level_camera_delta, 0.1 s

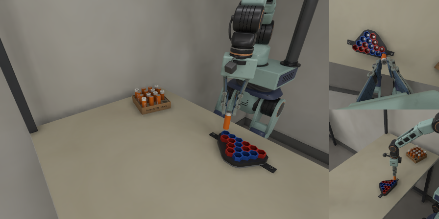R 223 324 572, -1 100 1, -94 -1 34, 20. Base. Camera 462, 0 50 87, 100 0 0

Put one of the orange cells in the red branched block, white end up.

R535502458499500500491 B500500500
